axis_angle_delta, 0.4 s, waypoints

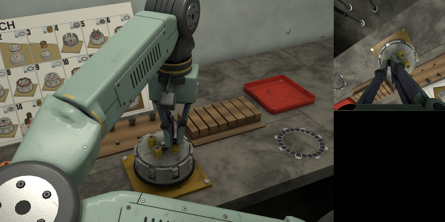R 614 13 117, 0 0 -100, 65 76 0, 7. Base. Camera 167 286 538, 71 -41 -57, -51 -86 -3

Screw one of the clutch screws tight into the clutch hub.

position: 0.0 0.0 0.2; rotation: 0.00 0.01 1.00 3.8; gripper: 1.8
base: 0.0 0.0 0.0
